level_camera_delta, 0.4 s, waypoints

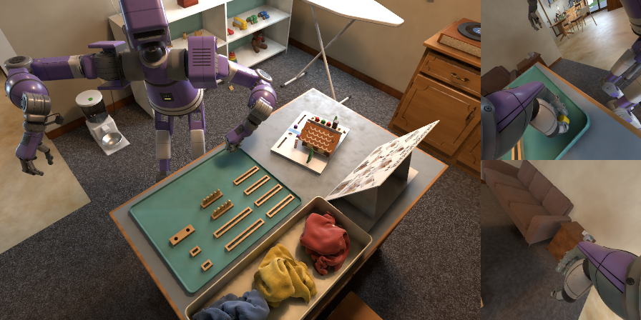R -694 814 675, 0 100 0, -41 0 -91, 34, tips 15 22 125, 24 71 126, 6 71 125, -10 40 66. L -29 957 898, -3 100 6, 90 0 44, 9, tips 15 -34 124, 24 -59 126, 6 -58 126, -10 -41 58. Base. Camera 1816, 0 76 65, 100 1 0

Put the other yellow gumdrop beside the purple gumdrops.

R500500500500500500501t500500500i500500500m500500500r500500499 L540468517497480499491t501490497i499505498m500505497r500500499 B500500500
